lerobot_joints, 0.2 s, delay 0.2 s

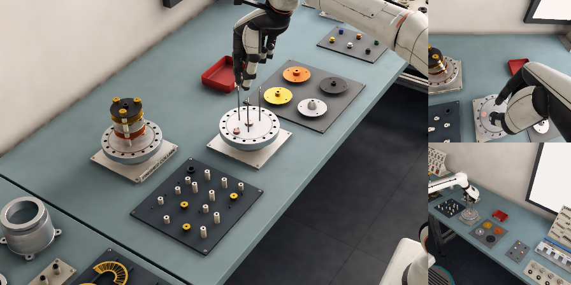R joints 18 3 84 -17 80 6, 615 -111 198, -1 40 -92, 74 -62 -28, 7, tips 21 46 177, 22 87 178, 9 62 105, -14 57 94, -30 55 84. Torso joints 335. Base. Camera 3 968 1079, 41 -63 -66, -86 -51 -5
{"j1.pos": 18.1, "j2.pos": 3.4, "j3.pos": 83.8, "j4.pos": -17.4, "j5.pos": 79.8, "j6.pos": 6.1, "grip.pos": 5, "thumb_x.pos": 21.4, "thumb_y.pos": 46.0, "thumb_z.pos": 176.6, "index_x.pos": 22.3, "index_y.pos": 86.6, "index_z.pos": 177.9, "middle_x.pos": 9.0, "middle_y.pos": 61.7, "middle_z.pos": 105.2, "ring_x.pos": -13.7, "ring_y.pos": 57.1, "ring_z.pos": 93.8, "little_x.pos": -30.0, "little_y.pos": 55.4, "little_z.pos": 84.4, "t1.pos": 334.6, "forward.pos": 0.0, "left.pos": 0.0, "turn_left.pos": 0.0}

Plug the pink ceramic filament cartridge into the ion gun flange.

{"j1.pos": 9.9, "j2.pos": 4.3, "j3.pos": 81.6, "j4.pos": -32.6, "j5.pos": 81.5, "j6.pos": 5.9, "grip.pos": 5, "thumb_x.pos": 21.4, "thumb_y.pos": 46.0, "thumb_z.pos": 176.6, "index_x.pos": 22.2, "index_y.pos": 86.7, "index_z.pos": 178.2, "middle_x.pos": 8.8, "middle_y.pos": 61.8, "middle_z.pos": 105.0, "ring_x.pos": -13.8, "ring_y.pos": 57.3, "ring_z.pos": 93.9, "little_x.pos": -29.7, "little_y.pos": 55.4, "little_z.pos": 84.2, "t1.pos": 334.6, "forward.pos": 0.1, "left.pos": 0.1, "turn_left.pos": 0.0}
